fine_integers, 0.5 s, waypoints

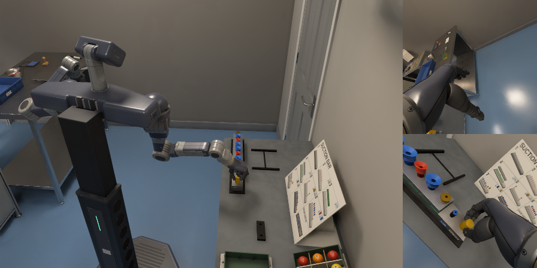R 273 -526 924, 0 1 -100, 52 -86 0, 18, tips 14 29 124, 25 61 126, 6 63 125, -10 40 61, -21 40 56. L 425 451 1184, 0 0 -100, -82 -57 0, 96, tips 15 12 123, 21 -106 124, 4 -106 125, -13 -107 122, -28 -104 102. Base. Camera -927 -802 2023, 77 30 -56, 35 -94 -2
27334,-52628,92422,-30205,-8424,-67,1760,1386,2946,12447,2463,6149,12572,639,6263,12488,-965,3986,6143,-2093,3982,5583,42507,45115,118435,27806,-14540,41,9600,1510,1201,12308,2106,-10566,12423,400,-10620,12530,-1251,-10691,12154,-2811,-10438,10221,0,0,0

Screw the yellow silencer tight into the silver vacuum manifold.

27407,-52424,92311,-30582,6623,-169,232,1786,4546,12047,2263,5249,12372,633,5663,12290,-959,4076,5675,-2115,4079,5313,42588,45089,118386,27801,-14547,42,9600,1510,1201,12308,2106,-10566,12423,400,-10620,12530,-1251,-10691,12154,-2811,-10438,10221,-6,2,0
